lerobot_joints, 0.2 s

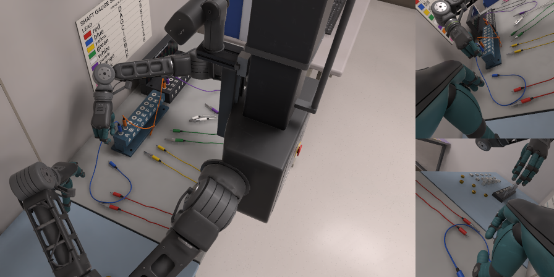R joints 69 20 -69 72 112 -78 -63, 519 29 142, -15 14 -98, -33 93 18, 12, tips 17 28 106, 18 66 108, 6 44 74, -10 41 66. L joints 27 60 -9 117 95 -89 -33, 444 289 226, 0 1 -100, -34 94 1, 96, tips 15 12 123, 21 -106 124, 4 -106 125, -13 -107 122. Torso joints 380. Base. Camera -125 666 1148, 26 -60 -76, -90 -43 3
{"right_j1.pos": 68.9, "right_j2.pos": 19.6, "right_j3.pos": -69.4, "right_j4.pos": 71.7, "right_j5.pos": 111.5, "right_j6.pos": -78.2, "right_j7.pos": -63.2, "right_grip.pos": 12, "right_thumb_x.pos": 17.5, "right_thumb_y.pos": 27.7, "right_thumb_z.pos": 106.4, "right_index_x.pos": 17.5, "right_index_y.pos": 65.7, "right_index_z.pos": 108.0, "right_middle_x.pos": 6.1, "right_middle_y.pos": 43.7, "right_middle_z.pos": 74.1, "right_ring_x.pos": -9.8, "right_ring_y.pos": 40.5, "right_ring_z.pos": 66.4, "left_j1.pos": 26.5, "left_j2.pos": 60.0, "left_j3.pos": -8.9, "left_j4.pos": 116.5, "left_j5.pos": 94.6, "left_j6.pos": -88.8, "left_j7.pos": -32.9, "left_grip.pos": 100, "left_thumb_x.pos": 15.0, "left_thumb_y.pos": 12.0, "left_thumb_z.pos": 123.1, "left_index_x.pos": 21.1, "left_index_y.pos": -105.7, "left_index_z.pos": 124.2, "left_middle_x.pos": 4.0, "left_middle_y.pos": -106.2, "left_middle_z.pos": 125.3, "left_ring_x.pos": -12.5, "left_ring_y.pos": -106.9, "left_ring_z.pos": 121.5, "t1.pos": 380.0, "forward.pos": 0.0, "left.pos": 0.0, "turn_left.pos": 0.0}

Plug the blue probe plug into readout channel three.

{"right_j1.pos": 74.1, "right_j2.pos": 17.0, "right_j3.pos": -75.9, "right_j4.pos": 69.3, "right_j5.pos": 112.6, "right_j6.pos": -78.8, "right_j7.pos": -67.8, "right_grip.pos": 11, "right_thumb_x.pos": 16.5, "right_thumb_y.pos": 28.2, "right_thumb_z.pos": 105.9, "right_index_x.pos": 17.5, "right_index_y.pos": 65.8, "right_index_z.pos": 108.1, "right_middle_x.pos": 6.5, "right_middle_y.pos": 43.9, "right_middle_z.pos": 74.2, "right_ring_x.pos": -9.9, "right_ring_y.pos": 40.4, "right_ring_z.pos": 66.6, "left_j1.pos": 26.3, "left_j2.pos": 60.0, "left_j3.pos": -8.8, "left_j4.pos": 116.5, "left_j5.pos": 94.7, "left_j6.pos": -88.8, "left_j7.pos": -33.0, "left_grip.pos": 100, "left_thumb_x.pos": 15.0, "left_thumb_y.pos": 12.0, "left_thumb_z.pos": 123.1, "left_index_x.pos": 21.1, "left_index_y.pos": -105.6, "left_index_z.pos": 124.2, "left_middle_x.pos": 4.0, "left_middle_y.pos": -106.2, "left_middle_z.pos": 125.3, "left_ring_x.pos": -12.6, "left_ring_y.pos": -106.9, "left_ring_z.pos": 121.5, "t1.pos": 380.5, "forward.pos": 0.0, "left.pos": 0.0, "turn_left.pos": 0.0}
